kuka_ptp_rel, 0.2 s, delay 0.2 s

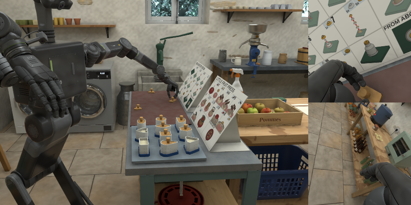R joints 138 85 -107 123 -93 84 -141, 369 -359 363, 0 0 -100, 100 0 0, 96, tips 15 -12 123, 21 106 124, 4 106 125, -13 107 122, -28 104 102. L joints 48 95 -95 55 132 -19 -11, 230 828 50, 0 0 -100, -68 -73 0, 23, tips 15 -27 125, 24 -65 126, 6 -66 126, -10 -41 66, -22 -39 59. Torso joints 381. Base. Camera 902 -796 587, -43 85 -32, 89 45 0

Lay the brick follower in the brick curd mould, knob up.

L: PTP_REL {A1 -0.01, A2 -0.20, A3 -0.30, A4 -0.20, A5 0.69, A6 0.16, A7 -0.51}
L: GRIP(0.0)
L: SET_thumb({thumb_x 1.1, thumb_y -9.3, thumb_z -3.7})
L: SET_index({index_x -0.6, index_y 6.2, index_z -2.1})
L: SET_middle({middle_x 0.0, middle_y 4.5, middle_z -2.7})
L: SET_ring({ring_x 0.0, ring_y 0.0, ring_z -3.0})
L: SET_little({little_x 0.8, little_y -1.0, little_z -2.1})
